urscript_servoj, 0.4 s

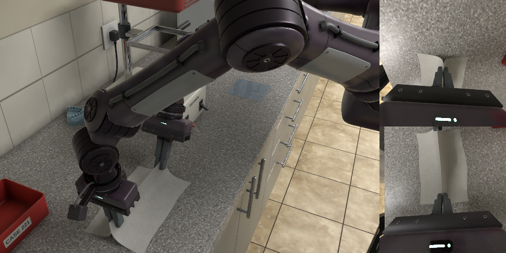R joints 96 -19 -120 55 -39 26 -94, 504 248 49, -1 42 -91, 100 3 0, 3. L joints -49 135 6 87 -32 36 39, 499 443 48, 1 -14 -99, 100 3 1, 3. Torso joints 794. Camera 144 852 647, 35 -74 -57, -90 -43 2
servoj([1.6674, -0.3271, -2.0860, 0.9556, -0.6846, 0.4487, -1.6372]) # right
rq_move(249) # right
servoj([-0.8616, 2.3477, 0.1043, 1.5120, -0.5598, 0.6253, 0.6883]) # left
rq_move(249) # left
set_torso([0.794])

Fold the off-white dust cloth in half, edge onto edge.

servoj([1.7578, -0.3453, -2.0640, 0.8892, -0.7340, 0.5648, -1.6441]) # right
rq_move(254) # right
servoj([-0.7793, 2.4052, 0.1017, 1.4670, -0.6267, 0.7402, 0.6782]) # left
rq_move(254) # left
